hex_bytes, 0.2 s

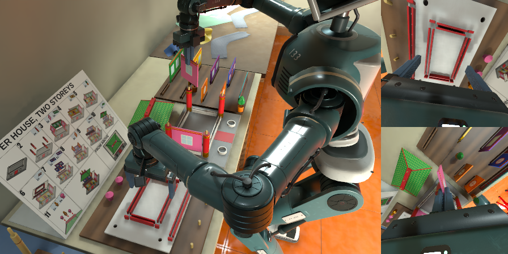R -6 550 1016, 0 100 0, 79 0 61, 3. L -110 677 521, 0 100 0, -95 0 31, 110. Base. Camera 749, 0 65 76, 100 0 0

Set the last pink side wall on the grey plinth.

6F581678780C816628FF1800800800800800800012800800800
